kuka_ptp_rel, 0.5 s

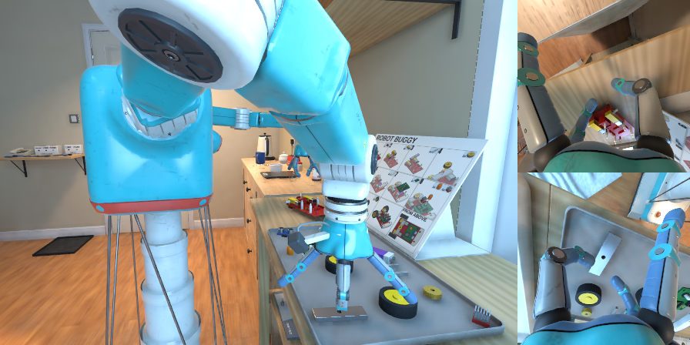R joints 24 99 -46 130 81 -65 -15, 286 -433 850, -1 0 -100, 52 85 0, 35, tips 0 -24 111, 91 0 113, 0 24 111, -97 0 108. L joints 76 48 -69 80 -93 87 62, 540 241 910, 0 0 -100, 96 28 0, 33, tips 0 23 123, 95 0 109, 0 -23 123, -100 0 105. Torso joints 431. Base. Camera 63 -761 1111, 27 95 -17, 96 -27 -1

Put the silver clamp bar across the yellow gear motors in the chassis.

R: PTP_REL {A1 2.00, A2 -1.39, A3 -4.24, A4 -0.61, A5 -2.41, A6 1.15, A7 -1.13}
R: GRIP(34.7)
L: PTP_REL {A1 0.24, A2 0.15, A3 0.12, A4 0.11, A5 0.17, A6 0.24, A7 0.03}
L: GRIP(32.6)
SET_torso({t1 -2.6})
